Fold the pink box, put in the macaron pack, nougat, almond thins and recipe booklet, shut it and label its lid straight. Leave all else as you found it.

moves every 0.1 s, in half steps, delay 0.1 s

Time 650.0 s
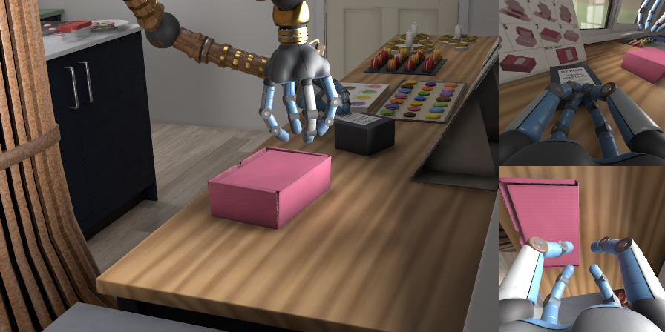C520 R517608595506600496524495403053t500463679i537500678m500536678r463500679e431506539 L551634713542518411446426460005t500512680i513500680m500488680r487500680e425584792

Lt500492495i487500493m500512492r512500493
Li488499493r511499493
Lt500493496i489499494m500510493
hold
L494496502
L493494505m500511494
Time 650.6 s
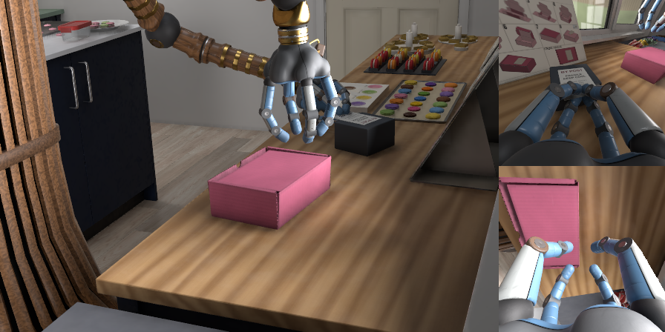C520 R517608595506600496524495403053t500463679i537500678m500536678r463500679e431506539 L551634713542518411446426460002t500511679i512500679m500489679r488500679e425584792

L497498500i489500494m499513493r511501494
Lt500493496i488500493m499514492r512501493
Li488499493
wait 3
Lt500492495i487499492m499514491r513500492
L497496500502500503500i486499492m499515491r514500492
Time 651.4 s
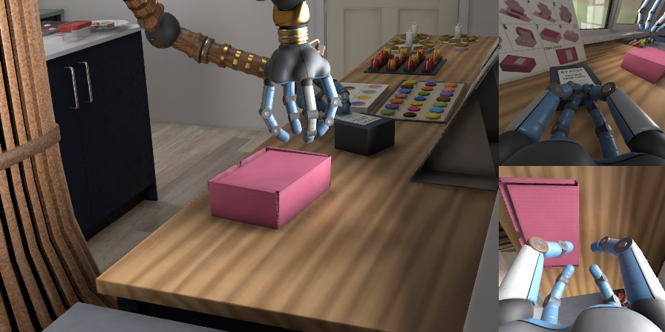C520 R517608595506600496524495403053t500463679i537500678m500536678r463500679e431506539 L551634713542518411446426460002t500511679i512500679m500490679r489500679e425584792

L499492498506500505500
L500488500510500508500t500493496i488498493m499512493r512500493
L499486498512500511500t500495497i491498495m500510495r509500495
L499486498512500511500t500494497i490498494m500511494r511500494
L499484498512500511500t500492496i488499493m500513493r512500493
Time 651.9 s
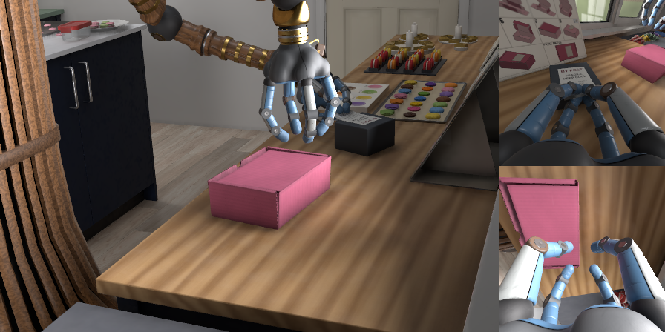C520 R517608595506600496524495403053t500463679i537500678m500536678r463500679e431506539 L551632712540526412450426455002t500511678i511500679m500490679r489501679e427578797

L499484498514500512500t500491495i487499492m500514491r514500492
L502484499512500511500
L502484499510500510500
L499484498509500509500i487498493m500514492
L499486498510500508500
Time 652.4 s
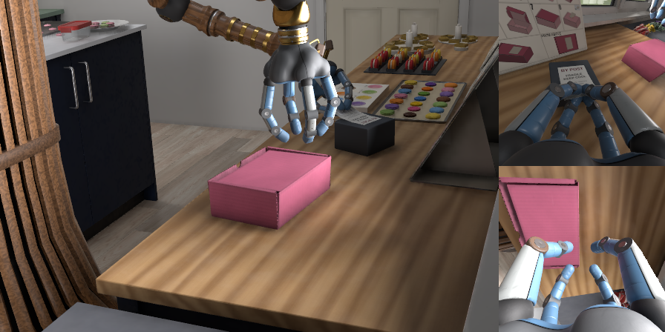C520 R517608595506600496524495403053t500463679i537500678m500536678r463500679e431506539 L551629712537540416458426447002t500511678i511500678m500490679r489501679e433565805

L500486497509500506500t500494497i490498495m500511494r511500494
L501486494506500505500t500495497i491499495m500510494r510500494
L500490497
hold
Li491498495r510500495
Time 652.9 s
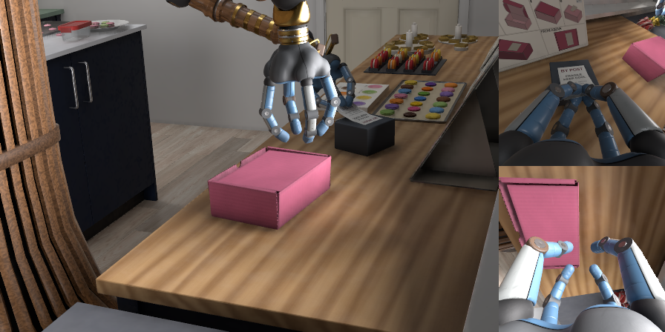C520 R517608595506600496524495403053t500463679i537500678m500536678r463500679e431506539 L552627712534548419463428442002t500511678i511500679m500490679r489500679e438556809

hold
L496496498
L498494497e510494498
L498490497
L497488495
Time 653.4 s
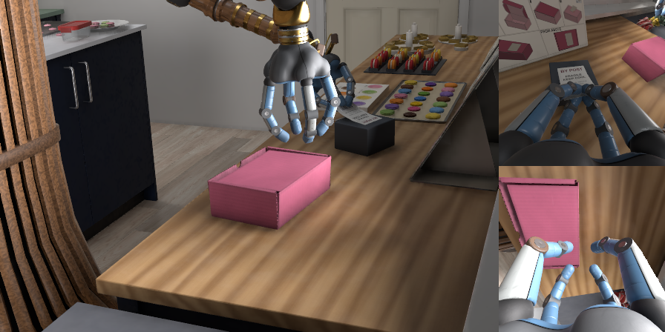C520 R517608595506600496524495403053t500463679i537500678m500536678r463500679e431506539 L552627711535548419463428442002t500511678i511500679m500489679r489500679e439555809

L498488494500502500500
L499488496
L499488496
L498486497
L499486498
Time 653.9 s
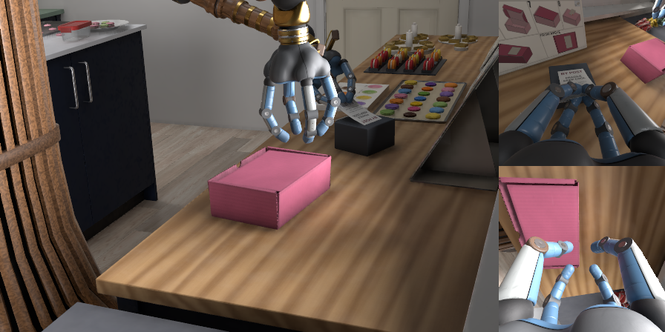C520 R517608595506600496524495403053t500463679i537500678m500536678r463500679e431506539 L552624710534548419462428442002t500511678i511500679m500489679r489500679e440553809

L499486498
L500486497
L500486497499500498500
L499486496
L499486498499500498500
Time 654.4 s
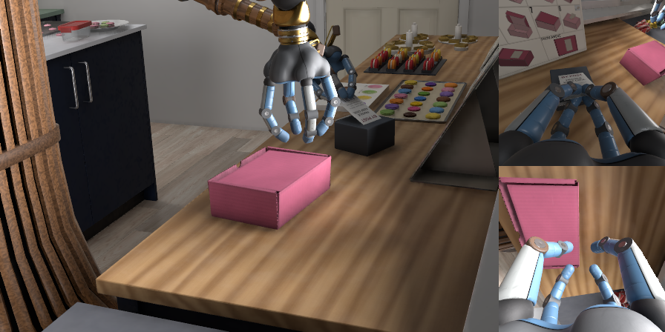C520 R517608595506600496524495403053t500463679i537500678m500536678r463500679e431506539 L553621710534547419462428442002t500511678i511500679m500489679r489500679e440552810

L499486498499500498500
L500486497498500497500
L500488497498500497500
L499488496496500498500
L499486496496500498500
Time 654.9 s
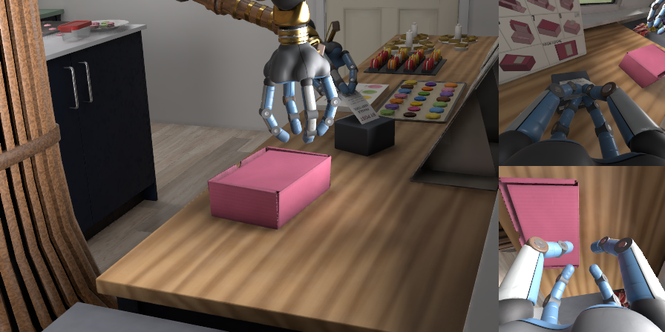C520 R517608595506600496524495403053t500463679i537500678m500536678r463500679e431506539 L554618710535545418461428443002t500511678i511500679m500489679r489500679e439552810

L500488497498500497500m500510495r511500494
L500488497498500497500
L499486498495500496500
L498486497495500496500
L498488497497500495500
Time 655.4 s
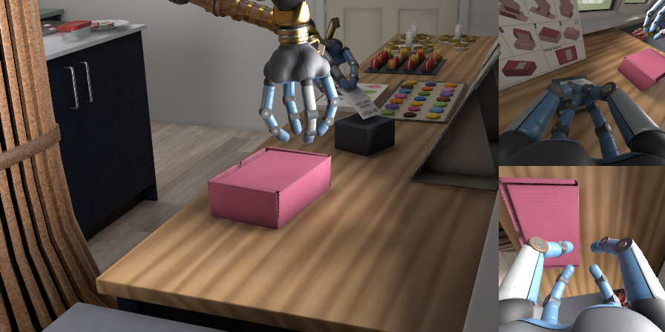C520 R517608595506600496524495403053t500463679i537500678m500536678r463500679e431506539 L554614709536541416459427446003t500511678i511500679m500489679r489500679e438555810

L499488498497500495500e499508496
L497488500495500496500
L496486498495500496500
L495486496495500496500
L493486497497500495500
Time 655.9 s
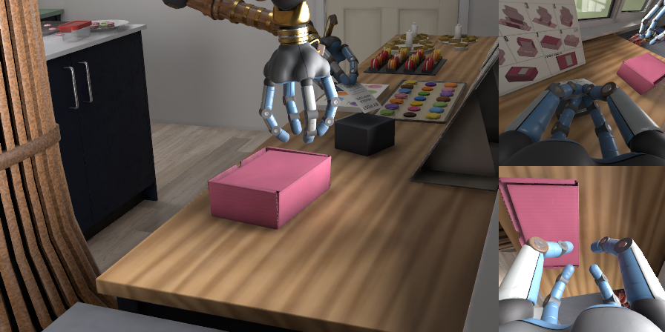C520 R517608595506600496524495403053t500463679i537500678m500536678r463500679e431506539 L554611708537537415456426449003t500511678i511500679m500489679r489500679e436557809

L494490499497500495500
hold
hold
hold
L492496489500498500500
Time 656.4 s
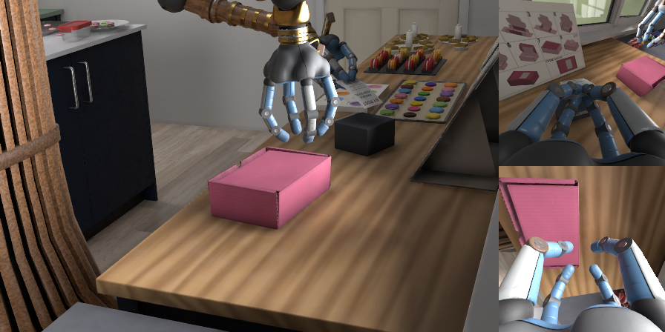C520 R517608595506600496524495403053t500463679i537500678m500536678r463500679e431506539 L554610708538534414454426451003t500511678i511500679m500489679r489500679e434560809

L484496477
L476496466500498500500
L467496457500496500500
L462498449500494500500e503486508
L458498444
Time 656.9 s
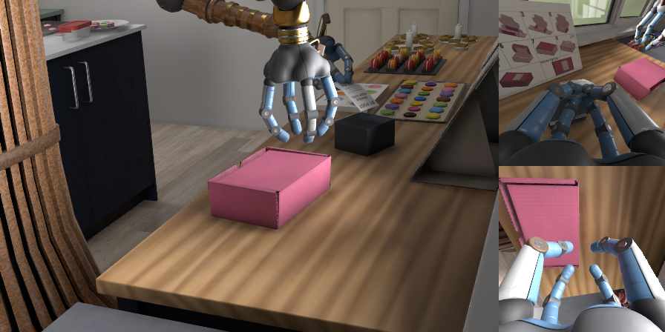C520 R517608595506600496524495403053t500463679i537500678m500536678r463500679e431506539 L549609701540534415455426450003t500511678i511500679m500489679r489500679e432559810

L460498443502496499500
L463498443500496500500
L461500442500496500500
L460502440500496500500
L460500443500496500500
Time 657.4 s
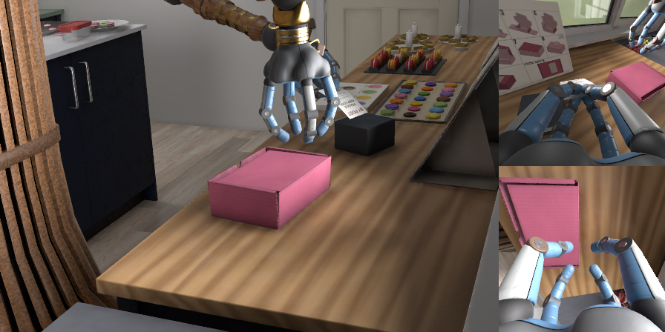C520 R517608595506600496524495403053t500463679i537500678m500536678r463500679e431506539 L539610685544534417458426448003t500511678i511500679m500489679r489500679e435554812

L460500443500496500500
L461502444500494500500i492497495r512500493
L460502443
L461502442502496499500e571460469
L461502442502496499500
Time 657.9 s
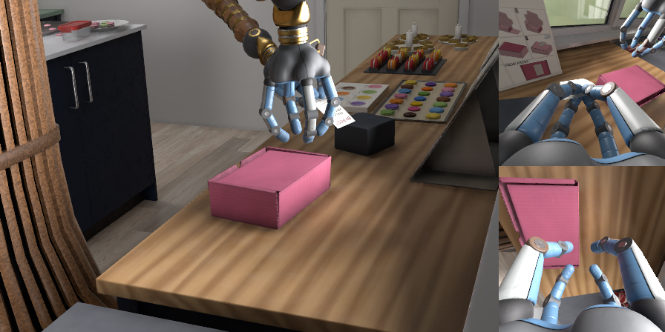C520 R517608595506600496524495403053t500463679i537500678m500536678r463500679e431506539 L529611670547534419460426446002t500511678i512500679m500489679r489500679e449542809

L461500442500496500500
L464500442500494500500
L464502445
L463502448500496500500
L460502447500494500500
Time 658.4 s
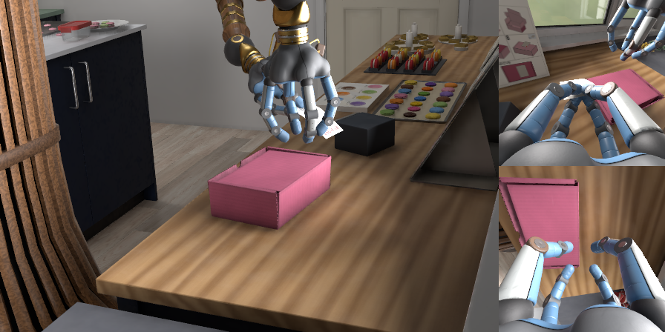C520 R517608595506600496524495403053t500463679i537500678m500536678r463500679e431506539 L520612654551534421462426444002t500511678i512500679m500489679r489500679e465537799

L459500445
L458500444500496500500
L458500444500494500500e539520441
L458502444502494499500
L459506445502496499500
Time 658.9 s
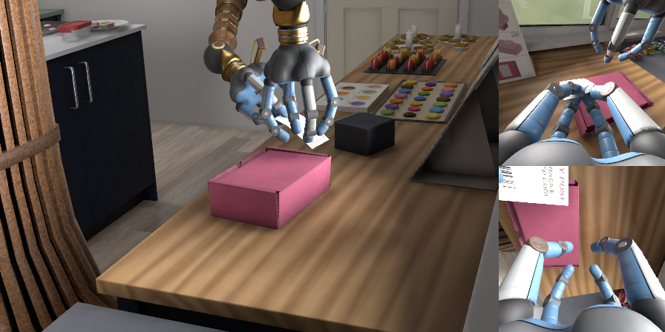C520 R517608595506600496524495403053t500463679i537500678m500536678r463500679e431506539 L509612639555534423465426442002t500511678i512500679m500489679r489500679e475541786

L461508444500496500500
L461508442500494500500
L460506440500494500500
L461504442500496500500t499495498m500511494r513500493e514540434
L465504446500496500500
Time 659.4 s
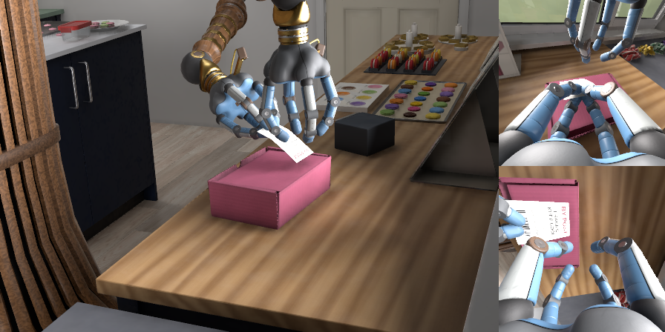C520 R517608595506600496524495403053t500463679i537500678m500536678r463500679e431506539 L499615623558534426468426441002t500511678i512500679m500489679r489500679e480553770

L468504451500496500500
L474504462500496500500
L479504473
L487500485
hold
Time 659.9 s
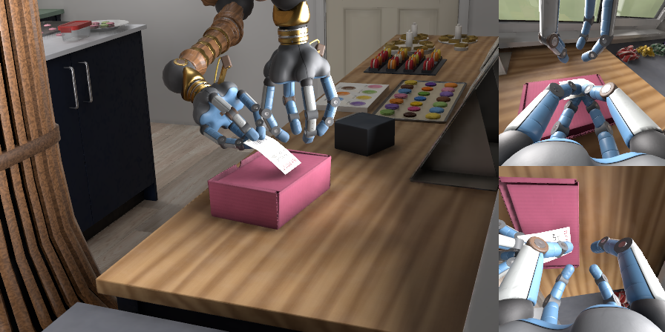C520 R517608595506600496524495403053t500463679i537500678m500536678r463500679e431506539 L492616611560535428470426439002t500511679i512500679m500489679r489500679e481563757

hold
hold
hold
hold
L499500498
L502502499500502500500e508490494
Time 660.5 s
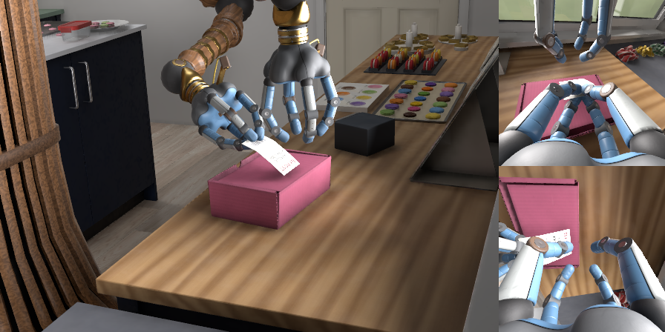C520 R517608595506600496524495403053t500463679i537500678m500536678r463500679e431506539 L491616611560534428470426439002t500511679i512500679m500489679r489500679e481563756

L502504499500504500500
L502504499
L500506500500502500500
L498506501
L496508501
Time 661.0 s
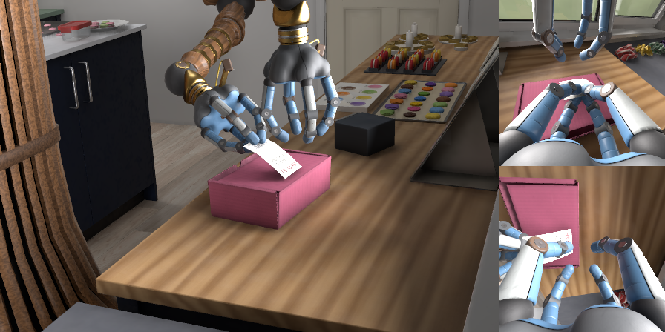C520 R517608595506600496524495403053t500463679i537500678m500536678r463500679e431506539 L492618611559535427469426440002t500511679i512500679m500489679r489500679e482561756

L496508501
L494508502i492497496r512500492
L492510503
L492512503
L492512503
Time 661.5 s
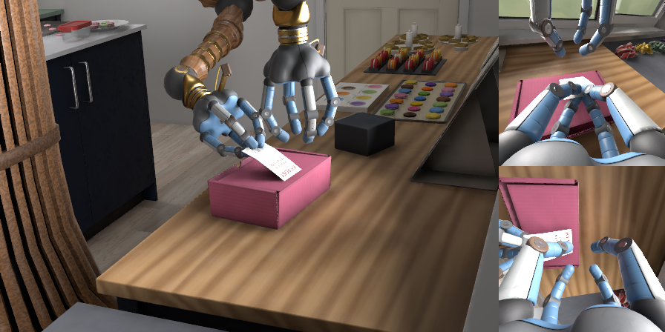C520 R517608595506600496524495403053t500463679i537500678m500536678r463500679e431506539 L491621611559534427469426440002t500511679i512500679m500489679r489500678e480563756

L494512502
L494512502
L494510502
L494506502
hold
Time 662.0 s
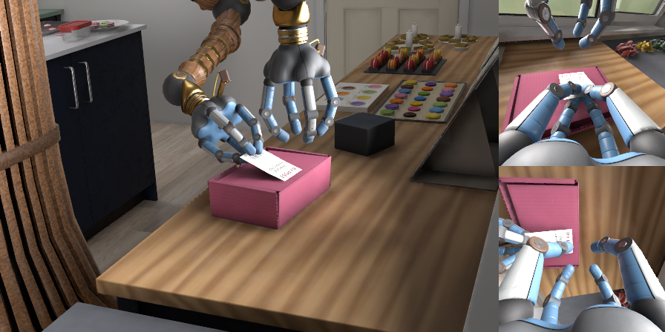C520 R517608595506600496524495403053t500463679i537500678m500536678r463500679e431506539 L490624612559534427469426440002t500511679i512500679m500489679r489500678e478566757

hold
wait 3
R494500499
R492504499
R493508497
R496510501
